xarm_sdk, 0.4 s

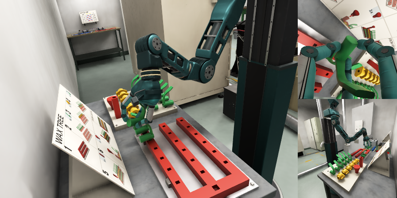R 577 124 1019, 41 -25 -87, 19 -91 36, 36, tips 0 -23 153, 25 14 155, -24 14 154. Base. Camera 688 685 1369, -26 -86 -44, -93 34 -13
arm.set_servo_cartesian([577.1, 124.4, 1019.4, 157.8, -19.2, 19.6])
arm.set_gripper_position(208)
arm.move_thumb(0.0, -22.6, 153.3)
arm.move_index(24.7, 14.3, 155.2)
arm.move_middle(-24.2, 14.0, 154.5)
base.move(0.0, 0.0, 0.0)

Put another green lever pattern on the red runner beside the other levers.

arm.set_servo_cartesian([543.5, 139.6, 956.2, 173.7, -1.7, 1.6])
arm.set_gripper_position(123)
arm.move_thumb(0.0, -7.1, 146.6)
arm.move_index(18.6, 11.0, 153.3)
arm.move_middle(-18.2, 10.3, 152.5)
